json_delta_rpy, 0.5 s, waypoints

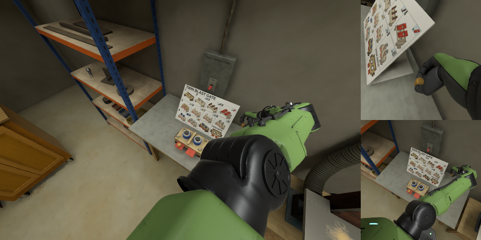R 103 -728 142, 2 15 -99, 78 -63 -8, 17, tips 15 30 124, 23 63 125, 7 63 126, -11 43 56. Base. Head -49 52. Camera 100 -57 829, 41 -47 -78, -75 -66 0

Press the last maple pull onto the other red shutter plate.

{"arm": {"position": {"x": -16.3, "y": 94.3, "z": -10.0}, "rotation": {"roll": 14.7, "pitch": -7.7, "yaw": 10.8}, "grip": 0.03, "thumb": {"thumb_x": 1.0, "thumb_y": 13.0, "thumb_z": -3.0}, "index": {"index_x": -0.9, "index_y": -5.4, "index_z": -1.7}, "middle": {"middle_x": -1.0, "middle_y": -7.0, "middle_z": -2.0}, "ring": {"ring_x": -0.3, "ring_y": 0.2, "ring_z": -0.2}}}
